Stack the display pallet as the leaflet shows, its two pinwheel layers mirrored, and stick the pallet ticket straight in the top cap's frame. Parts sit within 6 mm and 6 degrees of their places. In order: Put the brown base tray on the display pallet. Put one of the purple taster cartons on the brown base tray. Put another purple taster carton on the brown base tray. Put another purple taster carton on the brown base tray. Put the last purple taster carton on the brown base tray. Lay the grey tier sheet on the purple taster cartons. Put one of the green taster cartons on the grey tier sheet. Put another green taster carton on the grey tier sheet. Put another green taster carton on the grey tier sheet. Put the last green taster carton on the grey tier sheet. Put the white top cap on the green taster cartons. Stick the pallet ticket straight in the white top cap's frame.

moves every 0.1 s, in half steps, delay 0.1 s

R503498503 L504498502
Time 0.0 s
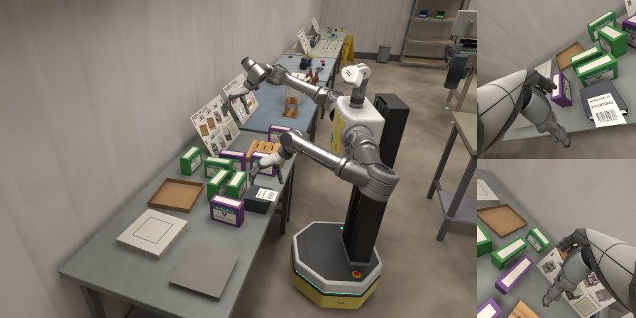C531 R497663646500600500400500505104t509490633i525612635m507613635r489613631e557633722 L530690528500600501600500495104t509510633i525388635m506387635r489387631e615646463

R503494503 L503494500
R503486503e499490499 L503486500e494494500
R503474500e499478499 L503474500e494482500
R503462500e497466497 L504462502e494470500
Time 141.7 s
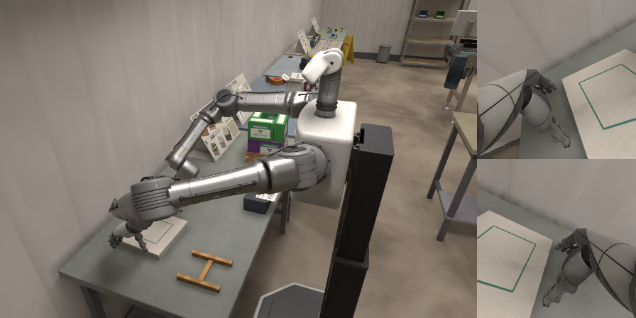C531 R421728530495599489414501552104t509490633i525607636m507613635r489613632e489619572 L397727472505599512596498471104t509510633i525389635m506388635r488387632e451618404

R503510500500498500500 L504510507
R503524500 L505524511
R501538501 L505538511
R500542503 L503542506
R503540500 L503540506
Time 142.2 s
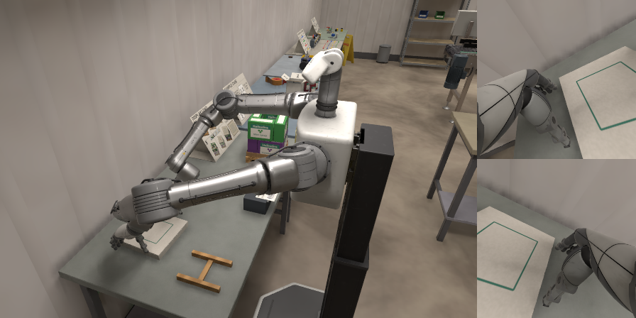C531 R420735530495599489414502551104t509490633i525607636m507613635r489613632e489625570 L397734474505599512596498471104t509510633i525389635m506388635r488387632e450624407

R502530496 L507530507
R500516494 L510516510
R500502492 L510504510
hold
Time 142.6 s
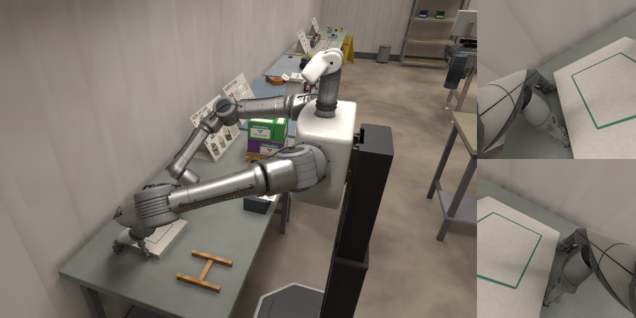C531 R420739529495599489414502551104t509490633i525607636m507613635r489613632e489629568 L397739475505599512596498471104t509510633i525389635m506388635r488387632e450628408

Ri501506498
Ri501507498 L505498506500502500500
Ri501507498 Li501498499
Ri501507498
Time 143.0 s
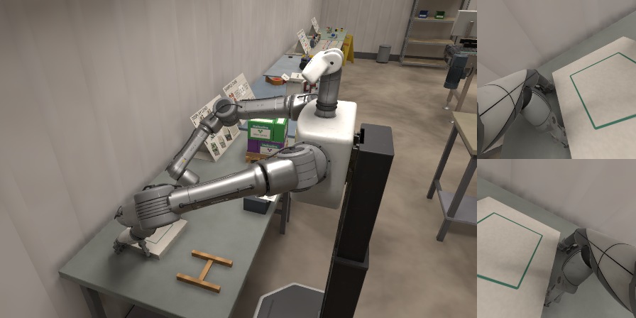C531 R420739528495599489414501551104t509490633i524612635m507613635r489613632e489629568 L397739476505599512596498471104t509510633i524389635m506388635r488387632e450628408

Rt501504501i501501500m500498500r500499500 Lt501496501i502500500m500502500r500502500
R503498497t501507501i501495501m500495500r500495500 Lt501493501i501503500m500505500r500505500
R504496499 L510496507i501503500
R513486507i501493501m500495500 L518484516t501494500i501502500m500505500r500504500
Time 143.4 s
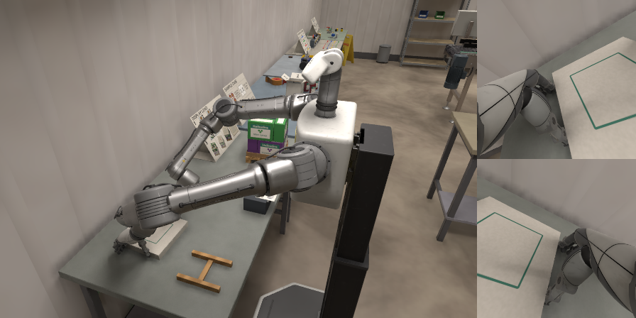C531 R420739528495599489414502551100t509494633i524611635m507609635r489609632e489628568 L397739476505599512596498471098t509506634i523393636m506392635r488391632e450628408

R523470519t500503501i501498501m499500500r500496500e501470518 L528470526m500504500r500504500
R537452531500502500500t500504501i501497501m500499500 L537452542500502500500
R548438542 L545442554t500497501i502494498m500501500
R552432550500502500500 L552436561500502500500t500495501i502495499
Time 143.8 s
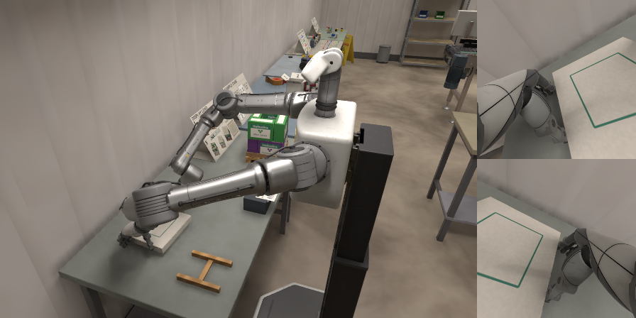C531 R428729536495599489414501552096t510496634i523609635m507607635r489605632e490618576 L404729484505599512595499470093t510504633i523394637m506395635r488395632e450623408

R551432551500504500500 L553436562500504500500e492468524
R549434550 L556436560i501497499e492466527
R550436547499502499500 L556436560e491466525
R552438547499502499500 L558434561501502499500e492470529
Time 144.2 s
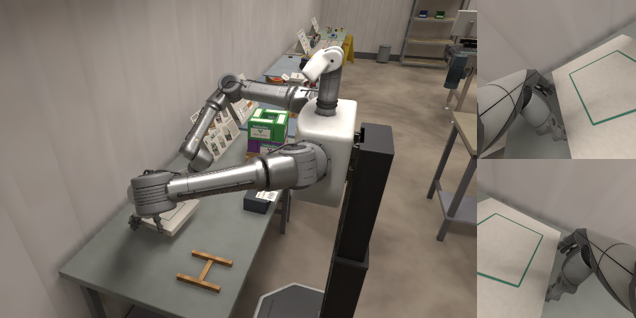C531 R438716547494599489415500553096t510496634i523609635m507607635r489605632e496605588 L414717495505599511595499468091t510500634i524391636m506395635r488395632e449616411

R555438547 L555432564500504500500e493466534
R554436548499504499500 L555430567
R554434551 L555432567
R554434548500504497500 L558430564500502497500
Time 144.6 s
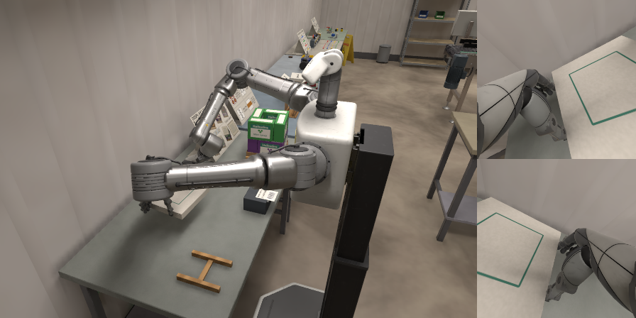C531 R447705557493599489416500554095t510497634i523609635m507607635r489605632e505593599 L423705505505599511594499467091t510500634i523391636m506395635r488395632e448609416

R554434548 L560428561
R552434547499504499500e557442540 L558428561501502499500
R551434548 L555430561500502500500
R552436547499504499500 L555432561500504500500
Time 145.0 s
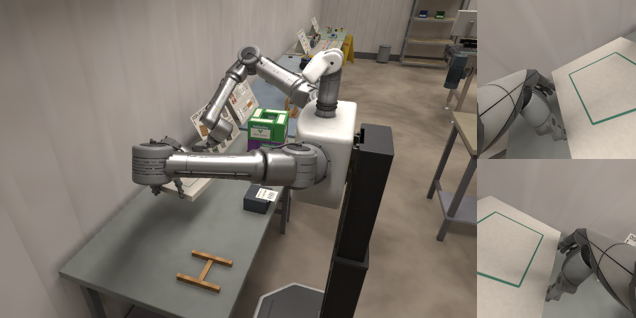C531 R457692568494599489417501556095t510497634i523609635m507607635r489605632e518581609 L433691517505599511594499465091t510500634i523390635m506395635r488395632e447601424

R554438545 L555434558
R554434545499504499500 L555434555501502499500
R552432547500504500500 L555434555501502499500
R552430547501504499500 L554436557500502500500
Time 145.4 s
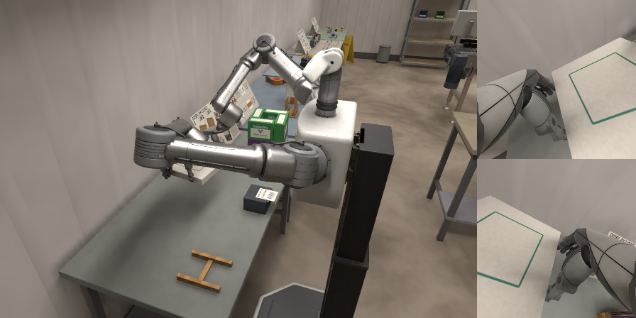C531 R468680579493599489418501557095t510497634i524609635m507607635r489605632e536571618 L443679528506599511593499463091t510500634i523390635m506395635r488395632e448594433

R552432547500504497500e593462525 L555438558500502500500
R551432545499504499500e598472526 L552436555500502500500
R548434542e607496534 L547438552
R537446534e587510528 L540450542501502499500
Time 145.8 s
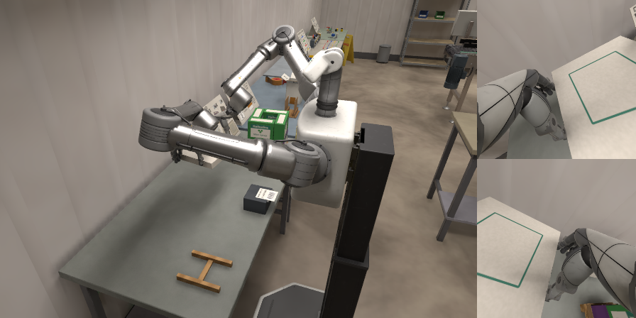C531 R478666589494599490419501558095t510497634i524609636m507607635r489605632e559566625 L452666538506599511593499462091t510500634i523390635m506395635r488395632e450587444

R525462523 L532466531
R510478507501502499500 L518480516
hold
R497496491500502500500
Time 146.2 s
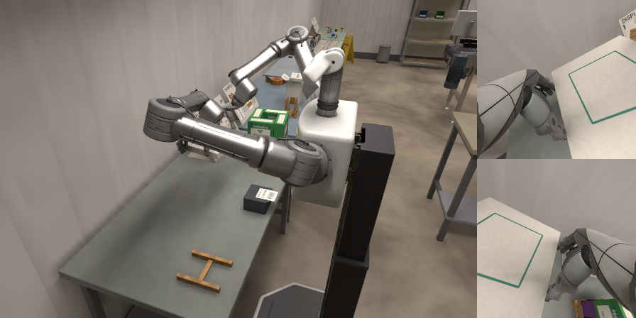C531 R482662593494599490419501559095t510497634i524608636m507607635r489605632e567567627 L456662543506599511592499462091t510499634i523390635m506395635r488395632e451585447

hold
hold
B499497501
B497492502
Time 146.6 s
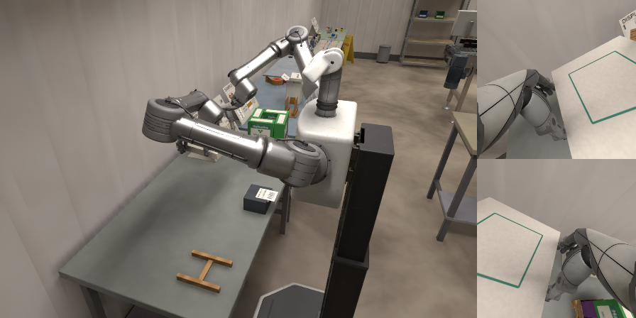C531 R482662593494599490419501559095t510497634i524608636m507607635r489605632e568567628 L456662543506599511592499462091t510499634i523390635m506395635r488395632e451585448

B494485504
B492479505
B489473507
B487467508
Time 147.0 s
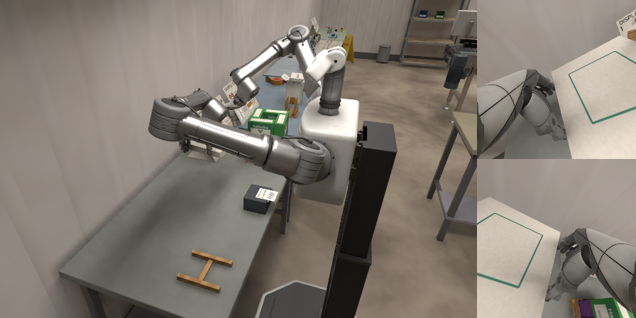C531 R486662598494599490418501558095t510497634i524608636m507607635r489605632e571567634 L460662547506599511593498463091t510499634i523390635m506395635r488395632e457585452

B485461510
B483456511
B481451512
B480447513
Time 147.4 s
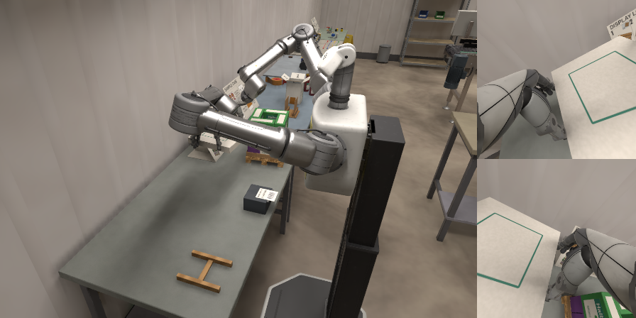C531 R496662611495599490416501555095t510497634i524608636m507607635r489605632e579567648 L472662559506599512594498466091t510499634i523390635m506395635r488395632e471585463

B479443515
R502498496 B477439515
B475436516
B475433516
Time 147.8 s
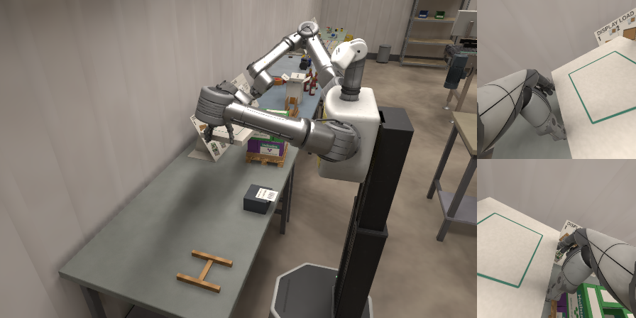C531 R506662626495599489414501551095t510497634i524608636m507607635r489605632e589568668 L485662573505599512595498470091t510499634i523390635m506395635r488395632e489585478

B474432517
B474430517
B474430518
B474429518
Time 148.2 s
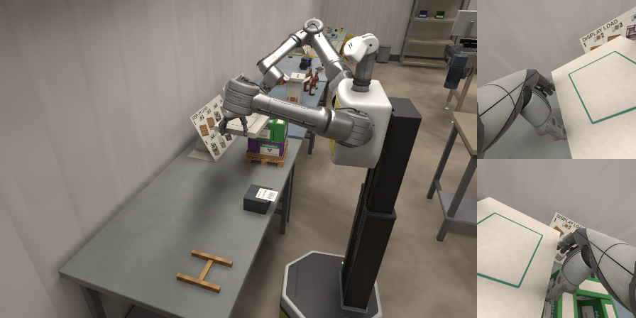C531 R519662646495599489412501547095t510497634i524608636m507607635r489605632e599568692 L500662592505599512597499475091t510499634i523390635m506395635r488395632e508585497

B473430517
B473431517
B474432517
B476434516
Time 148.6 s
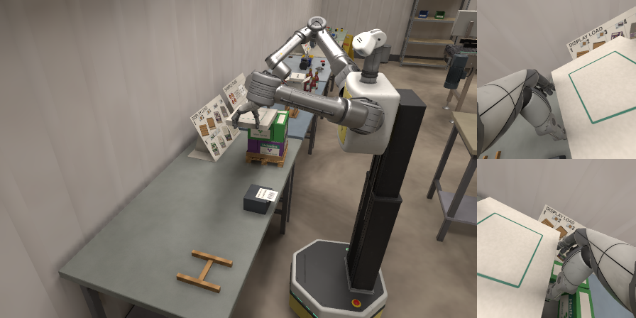C531 R532662668496599489409501542095t510497634i524608636m507607635r489605632e608568716 L516662614504599512598499480091t510499634i523390635m506395635r488395632e527585517

B477437516
B478441515
B479445514
B480449512
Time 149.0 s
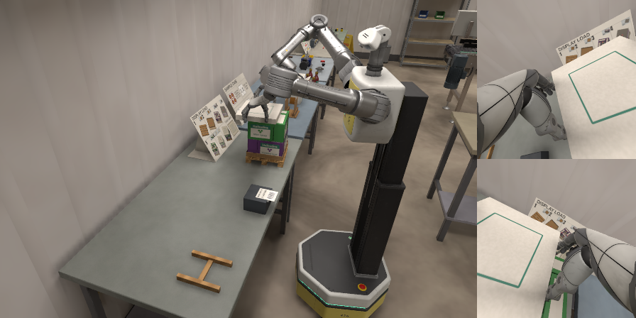C531 R539662684496599489408501539095t510497634i524608636m507607635r489605632e615567737 L525662629504599512599498484091t510499634i523390635m506395635r488395632e543585535

B482453511
B484458511
B486464510
B488470508
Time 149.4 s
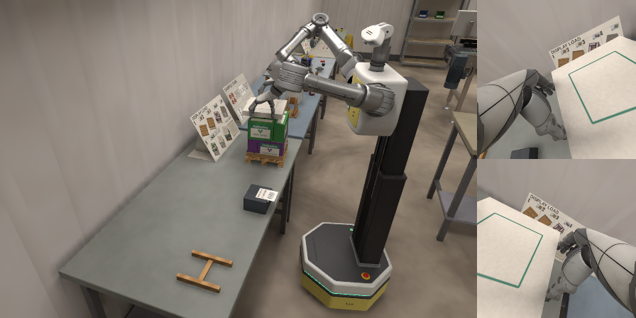C531 R546662698497599488407501535095t510497634i524608636m507607635r489605632e619567752 L534662643503599512599499487091t510499634i523390635m506395635r488395632e554585548

B490476506
B493482504
B495488503
B498494501
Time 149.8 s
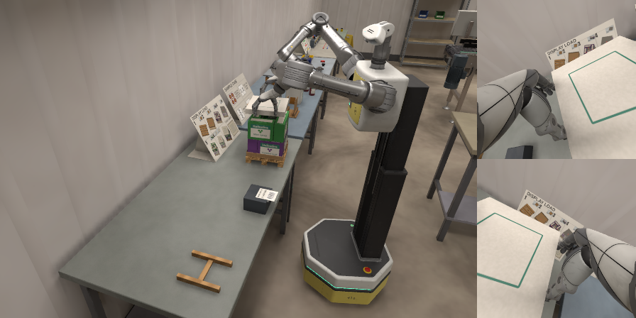C531 R548662703497599488406501534095t510497634i524608636m507607635r489605632e621567759 L537662647503599512599499488091t510499634i523390635m506395635r488395632e558585554

hold
hold
hold
hold
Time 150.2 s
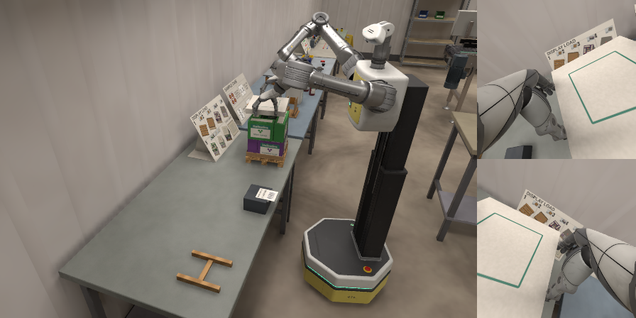C531 R548662703497599489406501534095t510497634i524608636m507607635r489605632e621567759 L537662647503599512599498488091t510499634i523390635m506395635r488395632e558585554

hold
R506502492 L508504503500502500500
R506508486 L509510497
R506512483499504499500 L507512493500502500500
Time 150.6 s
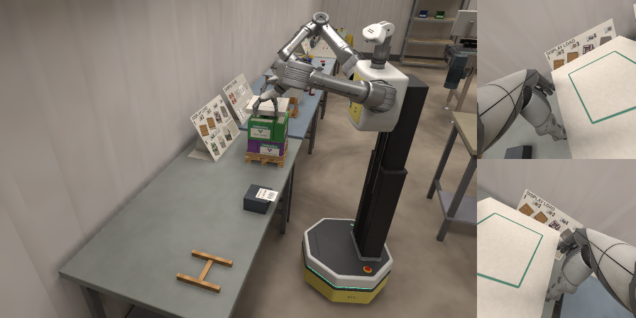C531 R549663703497599488406501535095t510497634i524608636m507607635r489605632e621568759 L537663647503599512599498487091t510499634i522390635m506395635r488395632e558586554

R506514480 L506512492
R508512482 L509512495500502500500
R509512483 L510512496
R510512485499504501500 L511512498
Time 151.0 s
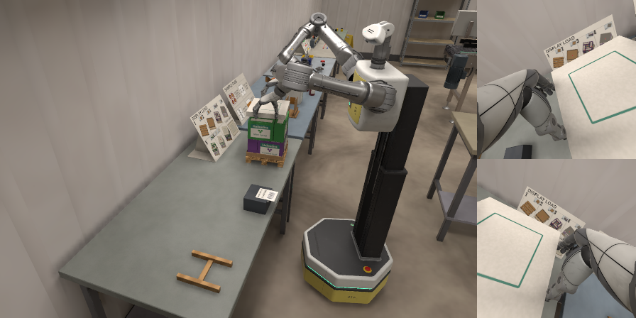C531 R550667700497599488407502536095t510497634i524608636m507607635r489605632e618568758 L538667645503599512599498486091t510499634i522390635m506395635r488395632e558587553

R510514485 L511512498500502500500
R508514485 L510512496
R506514483 L509512495
R503518486 L504518496
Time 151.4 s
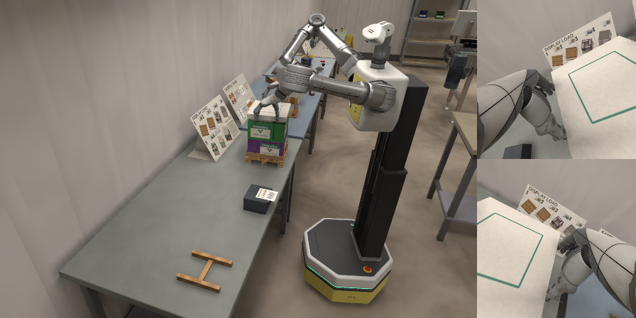C531 R551670699497599488407502536095t510497634i523608636m507607635r489605632e615569757 L539669644503599511599498486091t510499634i522390635m506395635r488395632e558589552

R503520489 L503522500
R502518493 L503520503
R502514493 L504514504
L506508503
